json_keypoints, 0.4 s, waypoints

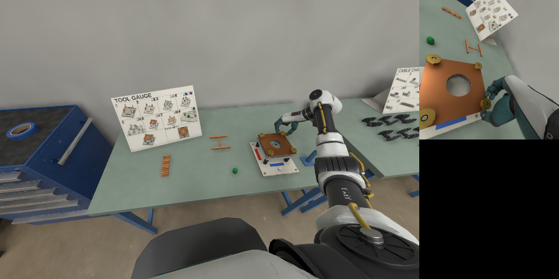R 506 -516 965, 0 -1 -100, 68 73 -1, 31, tips 15 24 125, 23 70 126, 6 69 125, -10 40 66, -21 39 60. Base. Head -12 48. Camera 74 -22 1502, 65 -14 -75, -21 -98 0
{"arm": {"points": [506.2, -514.5, 1084.7, 488.6, -534.0, 964.9, 523.2, -497.0, 964.5], "thumb": [15.0, 23.9, 124.7], "index": [23.2, 69.7, 125.7], "middle": [6.3, 69.3, 125.4], "ring": [-10.2, 39.8, 66.1], "little": [-21.2, 39.5, 59.5]}, "base": [0.0, 0.0, 0.000], "head": [-0.210, 0.838]}

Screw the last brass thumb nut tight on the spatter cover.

{"arm": {"points": [505.3, -514.9, 1082.2, 491.0, -529.8, 962.2, 520.0, -500.3, 962.2], "thumb": [15.0, 26.0, 124.8], "index": [23.2, 63.7, 125.7], "middle": [6.3, 61.9, 125.5], "ring": [-10.3, 41.3, 64.4], "little": [-20.9, 39.5, 59.6]}, "base": [0.0, -0.5, -0.001]}
